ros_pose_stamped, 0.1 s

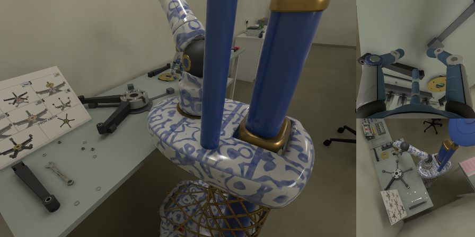R 390 -364 900, 1 2 -100, 99 -11 1, 56, tips 0 -36 147, 31 18 147, -31 18 146. Base. Camera -207 488 1296, 49 -66 -56, -82 -58 -3
pose: {position: {x: 0.3895, y: -0.3639, z: 0.8997}, orientation: {x: -0.747, y: -0.665, z: -0.013, w: 0.005}}
gripper: {position: 0.0556}
thumb: {thumb_x: 0.0000, thumb_y: -0.0358, thumb_z: 0.1466}
index: {index_x: 0.0308, index_y: 0.0175, index_z: 0.1465}
middle: {middle_x: -0.0315, middle_y: 0.0181, middle_z: 0.1465}
base: {forward: 0.0000, left: 0.0000, turn_left: 0.000}

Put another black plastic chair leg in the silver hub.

pose: {position: {x: 0.3797, y: -0.4152, z: 0.8969}, orientation: {x: -0.799, y: -0.601, z: -0.005, w: -0.001}}
gripper: {position: 0.0558}
index: {index_x: 0.0310, index_y: 0.0178, index_z: 0.1466}
middle: {middle_x: -0.0321, middle_y: 0.0186, middle_z: 0.1463}
base: {forward: 0.0001, left: 0.0001, turn_left: 0.000}
